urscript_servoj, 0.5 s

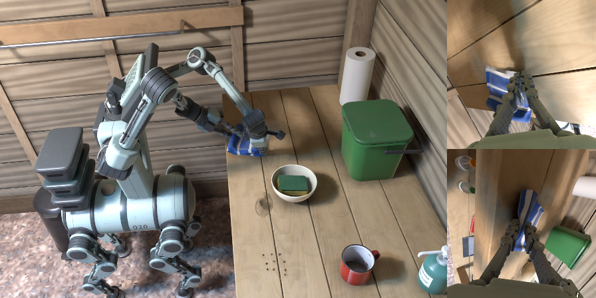R joints 148 3 -125 131 -108 55 38, 485 23 872, 74 4 -67, 67 4 74, 14. L joints 119 -11 -114 63 -69 96 -121, 580 -73 877, 17 39 -91, -8 -91 -41, 2. Torso joints 235. Camera 454 -1218 1935, -1 74 -67, 100 -4 -7
servoj([2.5844, 0.0562, -2.1875, 2.2812, -1.8769, 0.9669, 0.6568]) # right
rq_move(224) # right
servoj([2.0745, -0.1976, -1.9973, 1.1039, -1.2092, 1.6731, -2.1195]) # left
rq_move(250) # left
set_torso([0.235])

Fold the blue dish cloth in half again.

servoj([2.5756, -0.0119, -2.1597, 2.2225, -1.7633, 1.0451, 0.7095]) # right
servoj([2.0750, -0.1966, -1.9967, 1.1042, -1.2089, 1.6732, -2.1202]) # left
rq_move(255) # left
